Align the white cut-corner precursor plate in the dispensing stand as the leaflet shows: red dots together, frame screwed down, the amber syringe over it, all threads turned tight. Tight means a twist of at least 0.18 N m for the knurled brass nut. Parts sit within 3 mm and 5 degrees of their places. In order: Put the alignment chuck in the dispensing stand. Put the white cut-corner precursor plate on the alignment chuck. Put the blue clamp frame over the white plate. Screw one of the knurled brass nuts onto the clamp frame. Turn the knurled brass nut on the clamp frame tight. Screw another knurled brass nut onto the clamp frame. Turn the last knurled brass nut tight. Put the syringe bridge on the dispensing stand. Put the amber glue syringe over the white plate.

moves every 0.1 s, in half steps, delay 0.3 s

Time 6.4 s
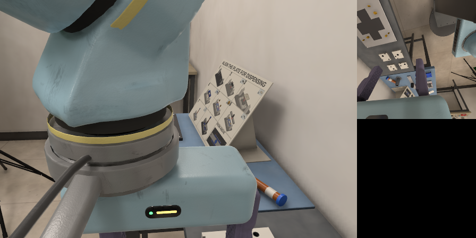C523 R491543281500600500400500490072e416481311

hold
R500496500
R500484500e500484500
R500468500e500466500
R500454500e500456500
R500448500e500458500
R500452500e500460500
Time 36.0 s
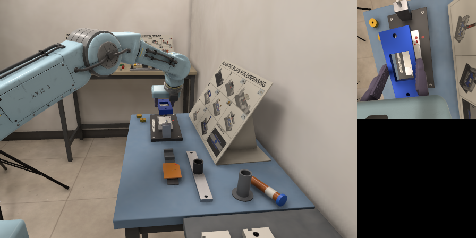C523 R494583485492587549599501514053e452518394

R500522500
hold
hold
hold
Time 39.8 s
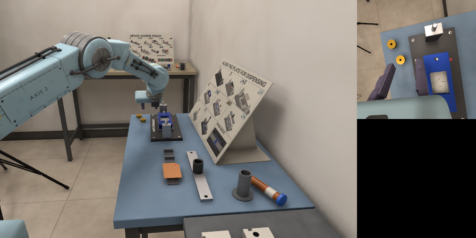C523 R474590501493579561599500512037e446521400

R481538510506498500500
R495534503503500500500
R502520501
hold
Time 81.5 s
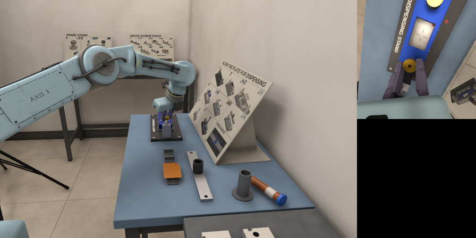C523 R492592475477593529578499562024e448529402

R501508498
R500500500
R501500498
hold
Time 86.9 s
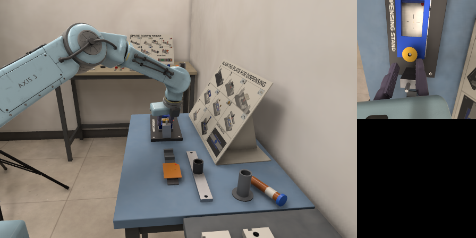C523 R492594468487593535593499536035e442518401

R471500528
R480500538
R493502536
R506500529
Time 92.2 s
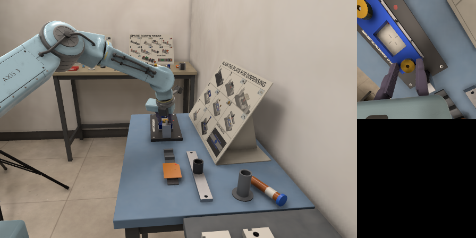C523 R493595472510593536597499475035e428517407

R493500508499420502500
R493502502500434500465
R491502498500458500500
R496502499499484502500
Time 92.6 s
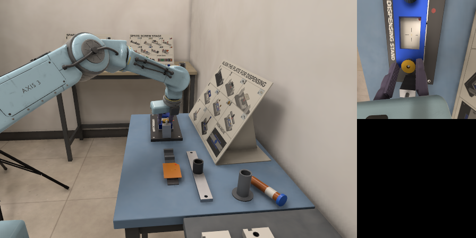C523 R492595475485593534591499542035e444525402

hold
R500500500500500500500
hold
hold
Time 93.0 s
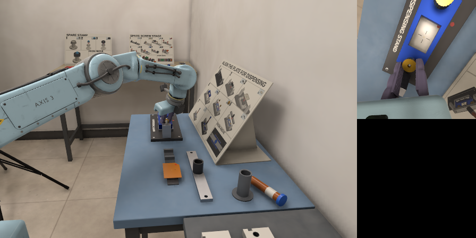C523 R491595475474593527572500570025e451534401

hold
R501500498500522500500
R503500497500546500500
R502500494500554500500
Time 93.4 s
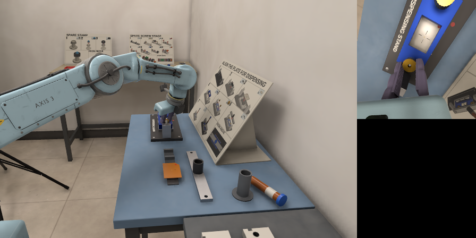C523 R491595475474593527571500570024e451534401

R502500494500552500500
R502500494500554500500
R502500494500554500500
R502500494500552500500
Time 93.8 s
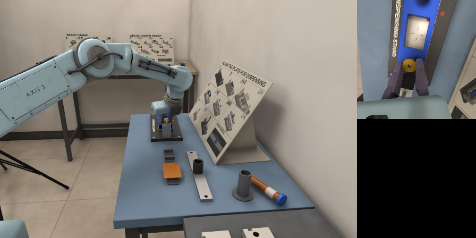C523 R492595474484593534590500544024e446526402

R501500493500552500500
R501500493498554499500
R500500494498554499500
R500498494500554500500
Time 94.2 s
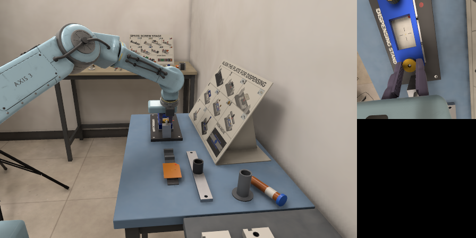C523 R492595473498592538600500505024e437518404

R500498494500552500500
R500498494500554500500
R500498494500552500500
R500500500500490500500
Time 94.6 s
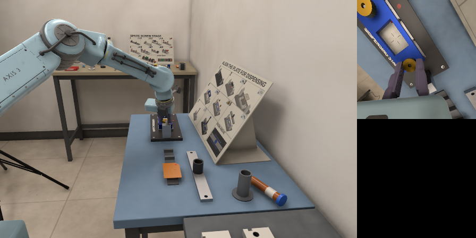C523 R492595472513593535594500465024e427516407

hold
hold
hold
hold
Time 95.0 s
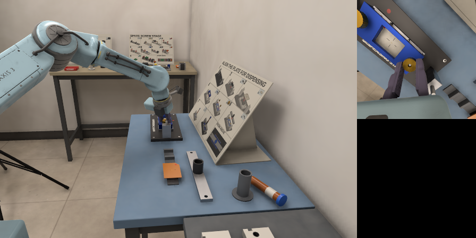C523 R492595472517593533589500454024e422518409

R501500498500512500500
R500500497500526500500
R500500497500534500500
R500500497500536500500
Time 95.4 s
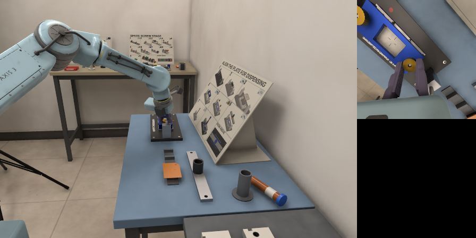C523 R492595472517593533589500454024e423517409

R498500499500524500500
hold
R500500500500506500500
hold
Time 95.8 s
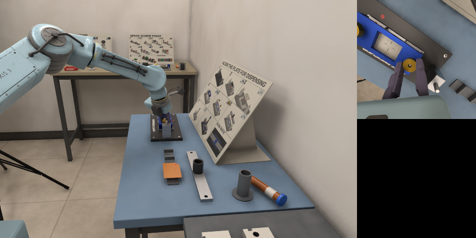C523 R492595471524593529577500436024e418519411

hold
R500500500500502500515
R501500498500502500510
hold
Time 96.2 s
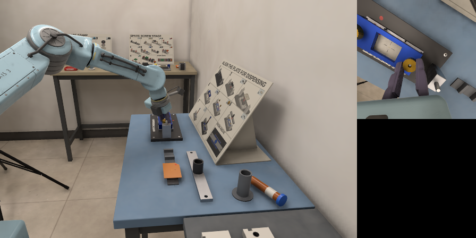C523 R492595471525593528575500434024e417520412

hold
hold
R503500497
R505498494
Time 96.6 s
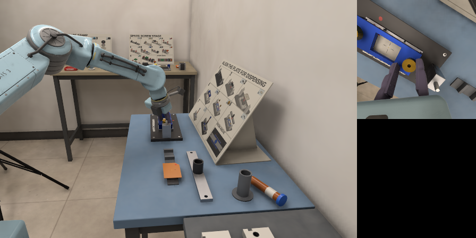C523 R492595471525593528575500434034e417520412

R504488495
R503476497
R505456488500496500500
R512444474501490498500
R522450450503484497500
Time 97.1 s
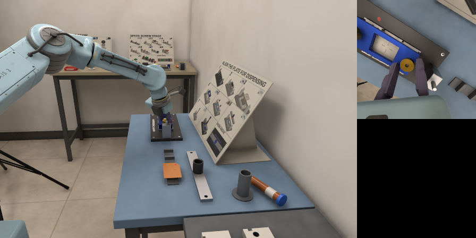C523 R493594470525593528575500434034e417519411

R529466430501478498500
R536480415504472498500
R541492406504468498510
R541498406504466498500
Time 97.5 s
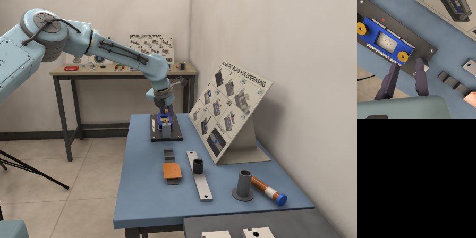C523 R495584464524592531579499439034e419509406

R543498405504466498500
R543498405504466498500
R540500405506466500500
R541500403506466500500
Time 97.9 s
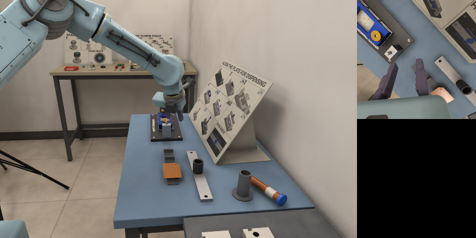C523 R504581444517591538592499460043e431496393

R541500401506466500500
R540504402504468501500
R536512409504470501500
R529528427504474501500
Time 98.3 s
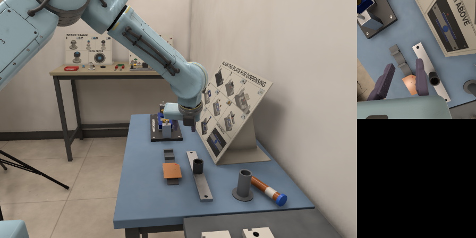C523 R513581423508589545599499484044e446489377

R522544447503482500500
R512550471500490500500
R506546484500494500500
R500532494
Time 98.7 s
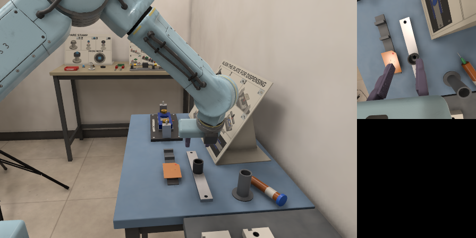C523 R521584403497587549600500507044e459490364

R498516499
R499506502
hold
hold
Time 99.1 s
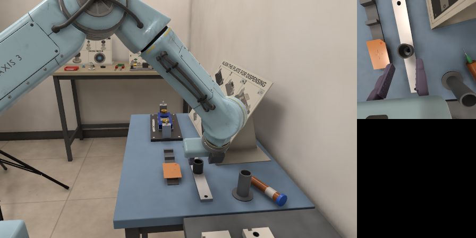C523 R522593399494587550599499513044e465495363

hold
R500506503500502500500
R498514509
R496526517
R495536522502500501500
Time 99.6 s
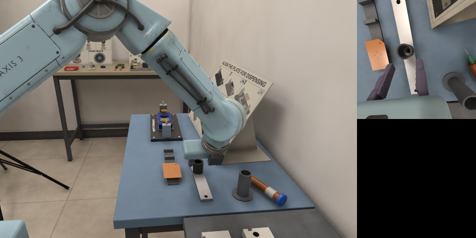C523 R522594399494587549599499513044e465496363

R496540523
R499536520
R497524516
R497514510
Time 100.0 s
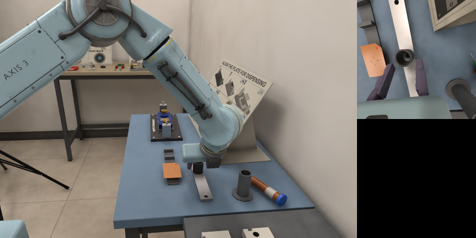C523 R521599402494586550599500512044e466499365

R495504503
R494500500500500500460
R497500500500500500460
R500500500500500500460
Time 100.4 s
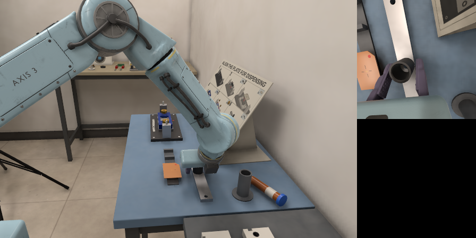C523 R521605406494586550599500512044e468503368

R500500500
hold
hold
R500500500500500500461
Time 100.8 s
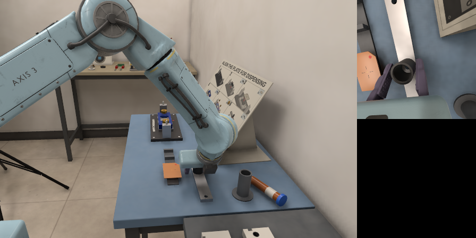C523 R520605406494586550599500512044e467503368

hold
hold
hold
R500498500
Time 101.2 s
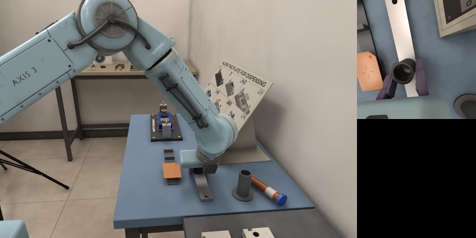C523 R520605406494586550599500512032e467503368

R497488503
R495472512
R489448528
R482428545
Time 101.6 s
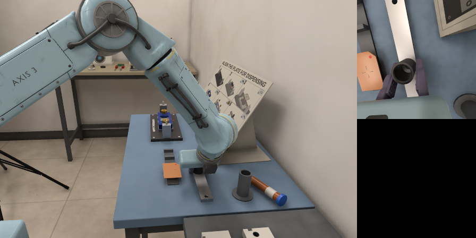C523 R520605406494586550599500512031e467503368

R474416570
R471418589500502500500
R466432600
R464448606
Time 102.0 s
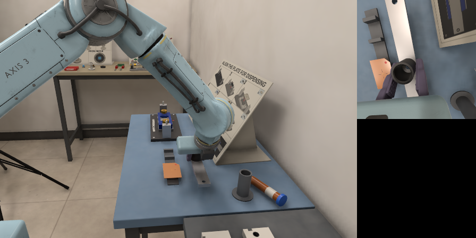C523 R518595412494586550599500512031e461497370

R465472608
R467490606
R465500605
R462500605
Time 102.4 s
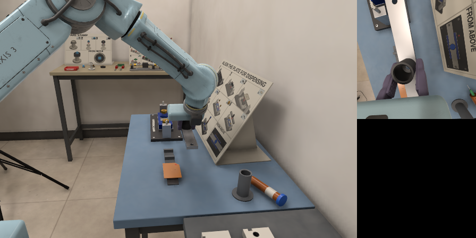C523 R511580433495587550599500511031e450494378

R461500606
R465502605
R467500603
R469500595
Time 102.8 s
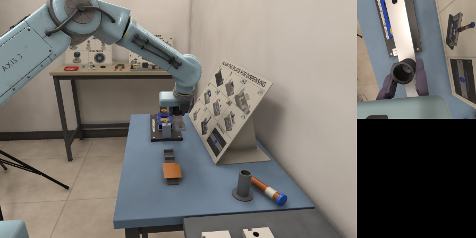C523 R503579457494587550599500511031e444501390

R472500579
R480506557500502500500
R488516532
R494526513
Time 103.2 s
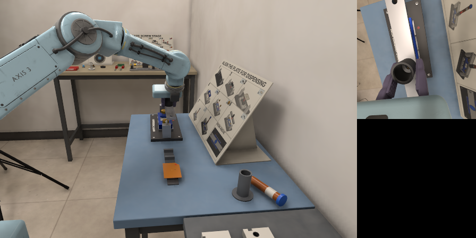C523 R495579479495587550599500511031e440514400

R499520504
R500510500
hold
R501500498
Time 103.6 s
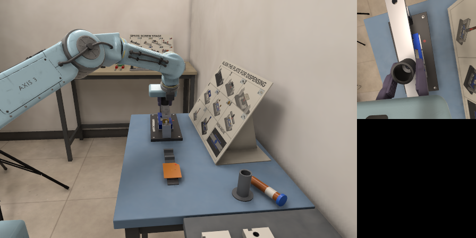C523 R492582488495587550599500510031e440522404

hold
hold
hold
R497502500502498501500
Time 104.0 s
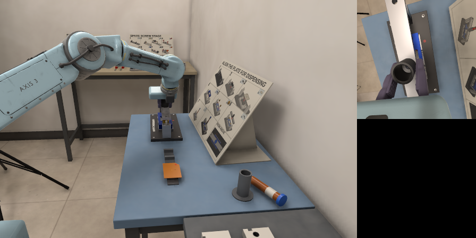C523 R492584488495587550599500510031e440522404

R499506502
R500510500
R500510500
R498510499
R498510499
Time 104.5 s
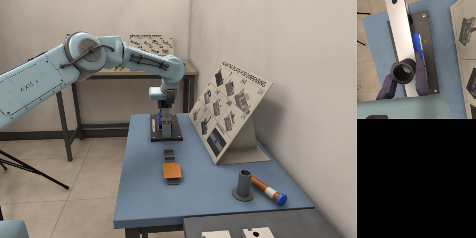C523 R492585488494586550599500511031e440523404

R498510499
R500508500
R500510500
R497508500
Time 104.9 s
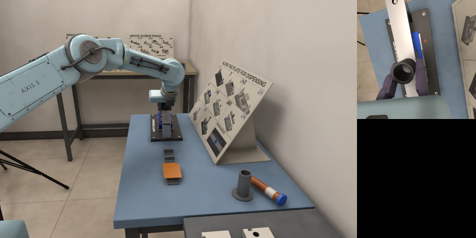C523 R492588488494586550599500511031e440524404

R498504499
hold
hold
R500498500
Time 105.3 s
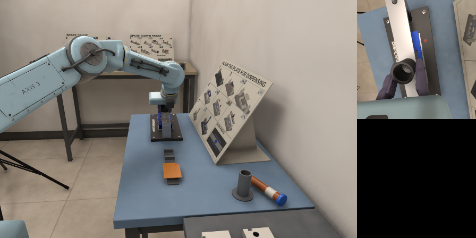C523 R492589488494586550599500511031e440525405

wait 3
R500502500500500500514
R500504500500500500510
R500506500
hold
hold
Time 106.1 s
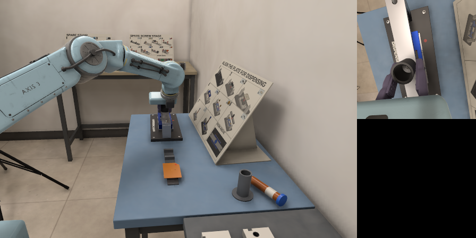C523 R492589488494586550599500511034e441525404

R503498500
R507494501
R506486500
R503472500
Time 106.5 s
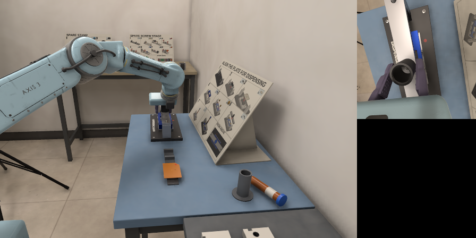C523 R492590488494586550599500511042e441525405

R499448502
R501442496498496499500
R504452483498486499500
R513470466496472499500
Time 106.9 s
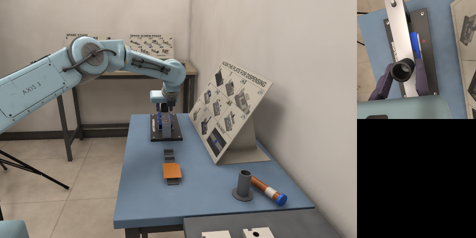C523 R493586488494586550599500511042e441524404

R523486446491456498500
R531496427490440494500
R539502412488428492500
R544502403489422491500
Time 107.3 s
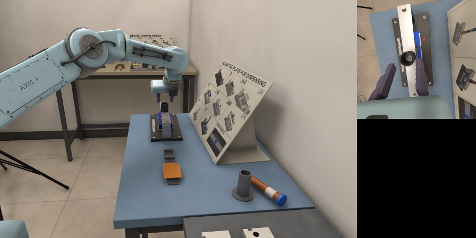C523 R494576484490587548598500522042e444520401

R549506403491422489500
R550504406492422488500
R550506406493422486500
R551506404495418485492e538502465
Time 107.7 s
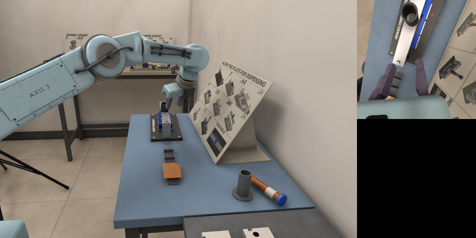C523 R502576466475592531574498568042e455523394

R554502404497416485500
R559500403500414484500
R559502403503414484500
R558504405505416485500
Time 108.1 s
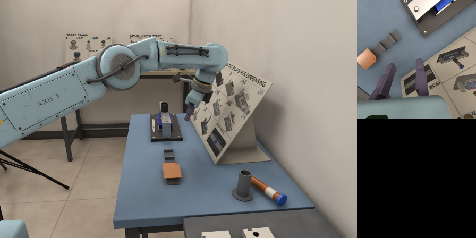C523 R513577445472596510522496597040e465527387

R559504403507414485500
R558502408510414488500
R561498410512416489500
R563498412513416490500
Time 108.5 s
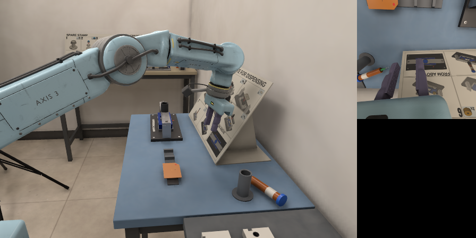C523 R526577424481598497458495591034e469519379

R562498416515416495500
R561500420515420497500
R561508423514422499500
R557514425513424500500e549540431
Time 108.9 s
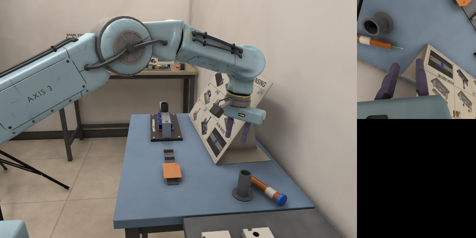C523 R539577404492600498411493546034e474511365

R552528431513432503500e548556435
R545546439512442505500e541570456
R531558458507456504500e530568478
R518558476504472501500
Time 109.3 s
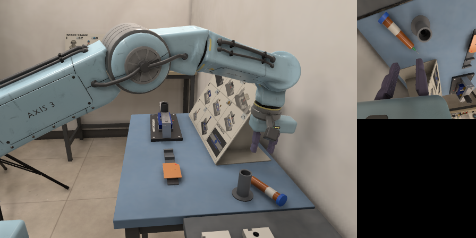C523 R552579387491600504401492486034e483516351

R509546489503486500500
R503528497
R501514498
hold
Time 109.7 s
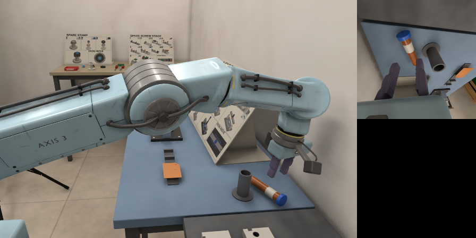C523 R560590377487599507412492453034e490529345

hold
hold
R499508502
R499518502499500502500
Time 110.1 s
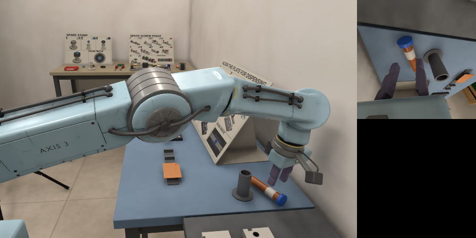C523 R560594376487599507413492452034e491532344

R497530500
R496538502
R496538502502502501500
R497534503
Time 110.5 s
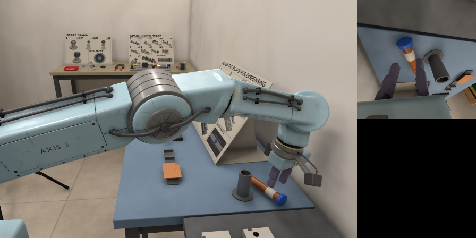C523 R560596376487599506413491452034e491533344

R502522501500500500500
R503510503
R503502503
R504500501500500500466
